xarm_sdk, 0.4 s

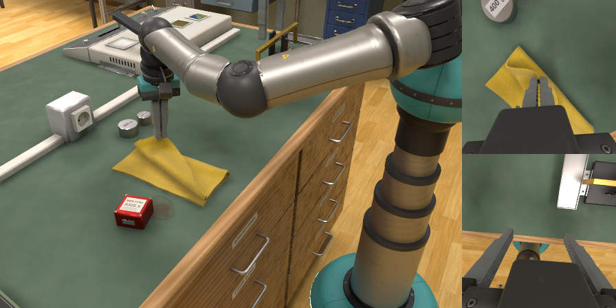R 387 -36 225, 0 0 -100, 0 -100 0, 80. L 504 265 60, 8 -1 -100, -59 -80 -5, 3. Camera -73 922 602, 42 -70 -57, -86 -51 0
right.set_servo_cartesian([387.5, -35.9, 224.9, -180.0, 0.0, 0.0])
right.set_gripper_position(850)
left.set_servo_cartesian([504.1, 265.3, 59.6, -177.4, -4.0, -36.6])
left.set_gripper_position(32)

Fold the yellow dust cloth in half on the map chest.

right.set_servo_cartesian([387.8, -35.8, 224.7, -180.0, 0.0, 0.0])
left.set_servo_cartesian([531.4, 342.2, 65.7, -175.5, -9.3, -27.0])
left.set_gripper_position(50)
